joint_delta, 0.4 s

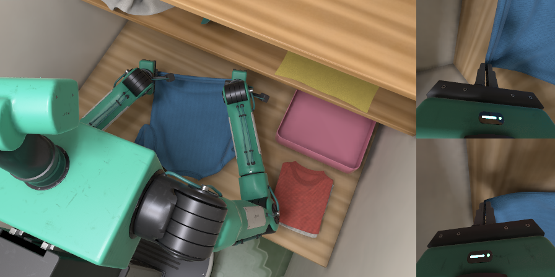R joints 17 20 -32 95 12 -60 -70, 647 -153 104, 63 16 -76, -74 -19 -65, 3. L joints 4 6 -26 104 -19 -75 -48, 570 146 103, 63 15 -76, -74 -18 -64, 4. Torso joints 823. Base. Camera -3 -333 1265, 33 16 -93, 38 -92 -2

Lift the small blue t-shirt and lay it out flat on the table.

R570461490388551428461497 L561485534415599444454502 B500500500
